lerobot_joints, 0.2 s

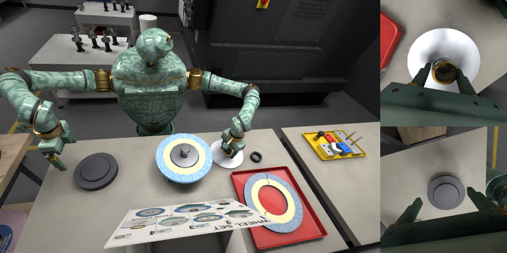R joints 146 58 -114 101 -109 120 -88, 506 -328 158, 0 -1 -100, -100 5 0, 110. L joints 108 66 -87 106 -126 117 115, 507 347 31, -2 0 -100, -92 -39 2, 61. Torso joints 183. Base. Camera 928 -13 731, -64 21 -74, 21 97 10
{"right_j1.pos": 145.9, "right_j2.pos": 57.8, "right_j3.pos": -113.5, "right_j4.pos": 101.4, "right_j5.pos": -109.1, "right_j6.pos": 120.0, "right_j7.pos": -87.5, "right_grip.pos": 100, "left_j1.pos": 107.9, "left_j2.pos": 65.5, "left_j3.pos": -86.8, "left_j4.pos": 106.4, "left_j5.pos": -126.2, "left_j6.pos": 116.9, "left_j7.pos": 115.0, "left_grip.pos": 55, "t1.pos": 183.1, "forward.pos": 0.0, "left.pos": 0.0, "turn_left.pos": 0.0}

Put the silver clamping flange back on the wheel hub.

{"right_j1.pos": 145.9, "right_j2.pos": 57.8, "right_j3.pos": -113.6, "right_j4.pos": 101.4, "right_j5.pos": -109.1, "right_j6.pos": 120.0, "right_j7.pos": -87.6, "right_grip.pos": 100, "left_j1.pos": 107.9, "left_j2.pos": 65.5, "left_j3.pos": -86.8, "left_j4.pos": 106.3, "left_j5.pos": -126.3, "left_j6.pos": 116.9, "left_j7.pos": 114.9, "left_grip.pos": 43, "t1.pos": 183.1, "forward.pos": 0.0, "left.pos": -0.1, "turn_left.pos": 0.0}
